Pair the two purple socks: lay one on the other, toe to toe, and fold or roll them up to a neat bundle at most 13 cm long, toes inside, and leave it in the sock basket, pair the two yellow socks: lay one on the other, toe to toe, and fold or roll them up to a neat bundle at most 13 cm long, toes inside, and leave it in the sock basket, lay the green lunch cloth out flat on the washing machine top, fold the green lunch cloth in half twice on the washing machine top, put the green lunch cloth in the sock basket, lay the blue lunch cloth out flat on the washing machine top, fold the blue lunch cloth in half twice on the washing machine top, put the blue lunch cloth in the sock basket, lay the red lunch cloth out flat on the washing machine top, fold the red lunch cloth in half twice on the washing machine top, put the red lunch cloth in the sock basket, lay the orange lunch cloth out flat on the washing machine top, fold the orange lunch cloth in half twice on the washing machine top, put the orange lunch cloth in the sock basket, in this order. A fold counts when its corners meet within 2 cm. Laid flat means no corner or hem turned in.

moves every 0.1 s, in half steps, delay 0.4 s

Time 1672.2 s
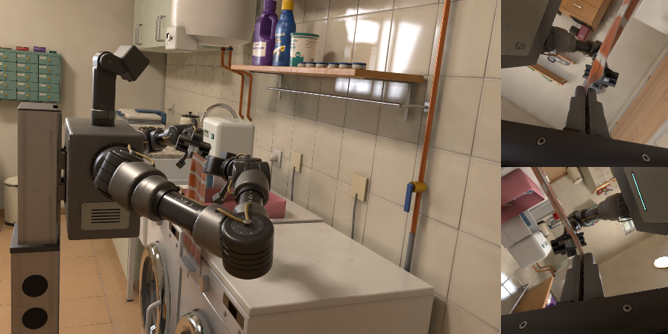C511 R475565593447511584417473451002e505579473 L461565632512510401595527514002e404573742

R536510514484512510500 L536510514504488518500
R538510514484512512500 L538510514504488518500
R542510514484514512500 L540510514504486520500
R542512514484514512500 L542512514504486520500
R542514514482512512500 L542514514506486520500e516486496
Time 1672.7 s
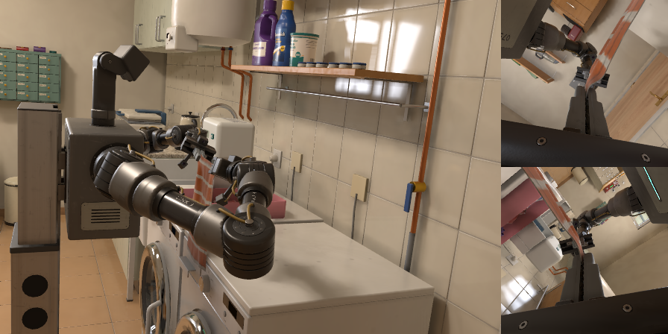C511 R482569596452515586417460461002e507579475 L468568634517515403589540522002e406573742

R538514514482512512500 L540514516506488520500e518486496
R538516514484512512500 L538516516504488520500e518488496
R538520514484514514500 L536522514504488522500e518490496
R538522514484514514500 L538522514504486522500
R540528514482514514500 L538526514504486522500
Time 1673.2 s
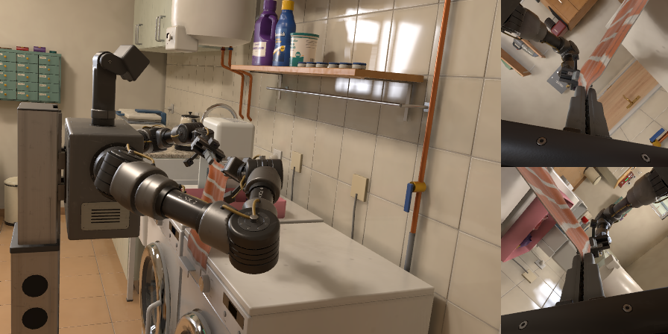C511 R491571599459522588418448475002e509577477 L477571637524522405579552532002e409571741

R540528514482514514500 L540528514504486522500
R540532516482514514500 L542532516506486522500
R542534516482514514500e512492520 L542534516506486524500
R542536514482514516500 L542536516504486524500
R542536514480514514500 L542536514504486522500
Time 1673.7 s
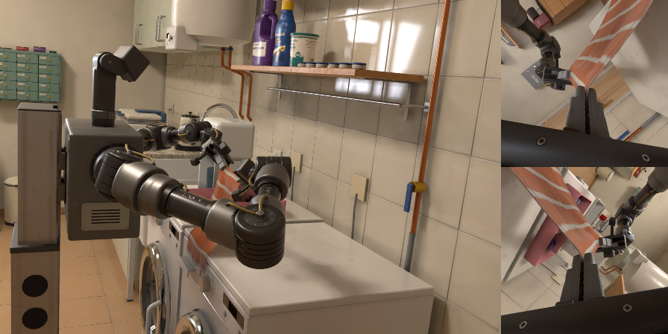C511 R501577603466530589423436492002e511576482 L487576641530530409564564542002e414569740

R540536514482514514500 L542536514506486522500
R540534516482514514500 L540534514506486522500
R540536514482514512500 L540534514506486522500
R542536514482512512500 L540536514506486520500
R542536514482514512500 L542538516506486520500
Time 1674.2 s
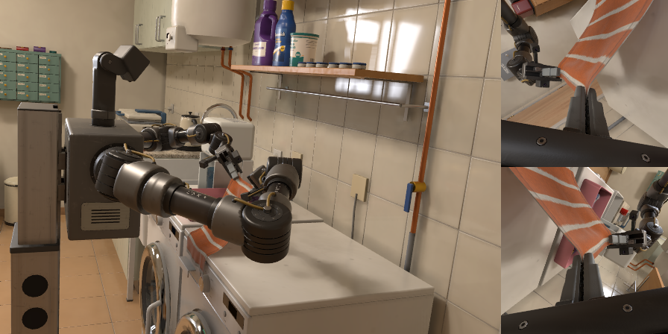C511 R513586607472541587434426513002e515575489 L499586645533541415543574552002e422568736

R544540516482514512500 L544542518506486522500
R546544518480514512500 L546544518506486522500
R548546518480514512500 L548546518506486522500
R548544518480516512500 L548544518508484522500e540488474
R546542516482516512500 L544542516508486520500e540486474
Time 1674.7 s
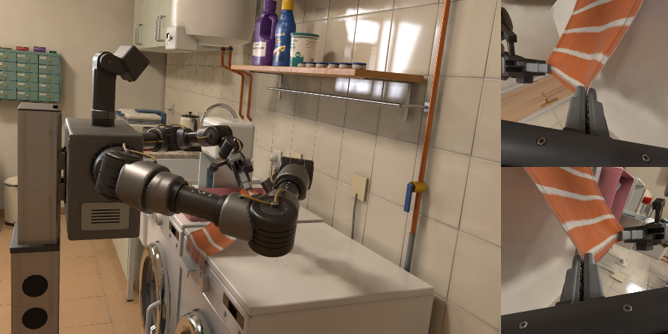C511 R523595610476551583445423532002e519575496 L509595649534551421522577559002e430568732

R542540514482514510500 L540538514508486518500
R536534512484512508500 L536536514506488516500
R530530510488510508500 L530530512504490514500
R522520508492508506500 L522522508504494510500
R514514504494504504500 L514514506504494506500
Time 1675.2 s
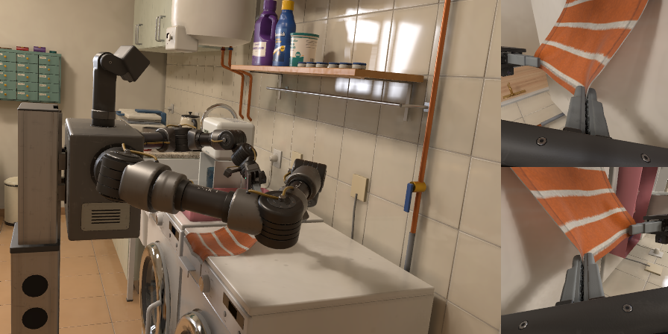C511 R535607615480561576459424550002e522574508 L521606653532561428500576565002e440566726

R506506500496502500500
L500500502500498502500
hold
hold
L500500500
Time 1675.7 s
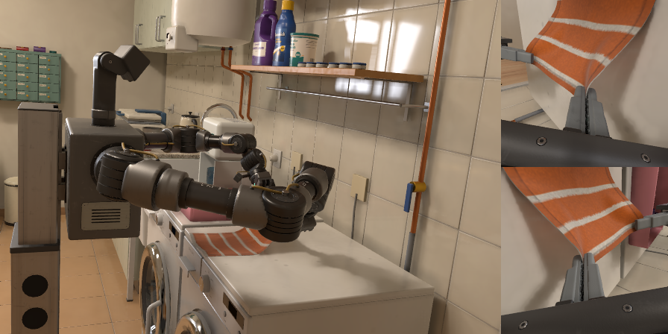C511 R541613617481566572467426559002e524573513 L528613655531567433489573567002e445566721

R502502500 L502502502
R504504502498502502500 L504506502502500502500
R508510502494502502500 L508512504504498504500
R514518504492502502500 L514518506506496506500
R520524504490504502500 L518522508506496508500
R522528506488506502500 L522526510508496510500
